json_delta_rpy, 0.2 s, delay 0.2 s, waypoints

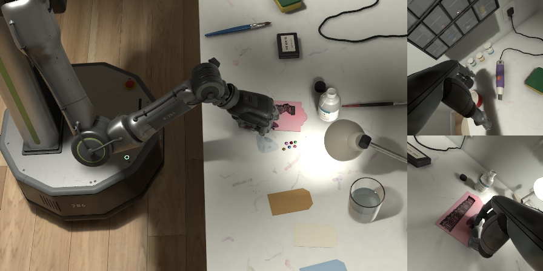R 615 -395 0, 4 0 -100, 100 -4 4, 1, tips 21 40 127, 22 67 129, 8 52 79, -12 48 71, -25 48 63. L 729 266 203, 0 0 -100, -100 0 0, 114, tips 18 13 147, 25 -124 148, 5 -125 149, -15 -125 145, -33 -123 122. Camera 537 -1415 1488, -4 56 -83, 100 -3 -6

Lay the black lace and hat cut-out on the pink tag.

{"right": {"position": {"x": -0.1, "y": -0.1, "z": 4.0}, "rotation": {"roll": 0.0, "pitch": 0.3, "yaw": 0.4}, "grip": 0.00, "thumb": {"thumb_x": 0.6, "thumb_y": 2.4, "thumb_z": -0.7}, "index": {"index_x": 0.2, "index_y": -1.8, "index_z": -1.0}, "middle": {"middle_x": 0.0, "middle_y": 0.4, "middle_z": -0.9}, "ring": {"ring_x": -1.0, "ring_y": 2.2, "ring_z": -2.3}, "little": {"little_x": -0.2, "little_y": 0.9, "little_z": -1.3}}, "left": {"position": {"x": 0.2, "y": -0.2, "z": 0.0}, "rotation": {"roll": 0.0, "pitch": -0.1, "yaw": 0.0}}}
